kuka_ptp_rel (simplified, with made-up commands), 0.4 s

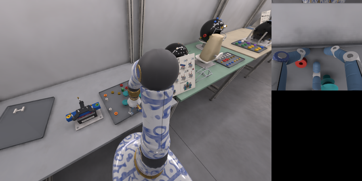R joints 19 11 4 135 -1 34 -74, 361 -80 20, 0 0 -100, 50 87 1, 35, tips 0 -25 146, 23 13 147, -22 12 146. Torso joints 513. Base. Head -30 47. Camera 9 111 657, 59 -34 -73, -50 -87 0

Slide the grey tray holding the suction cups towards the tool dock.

PTP_REL {A1 -0.15, A2 -1.93, A3 0.33, A4 -1.36, A5 -0.21, A6 3.33, A7 -0.89}
GRIP(36.0)
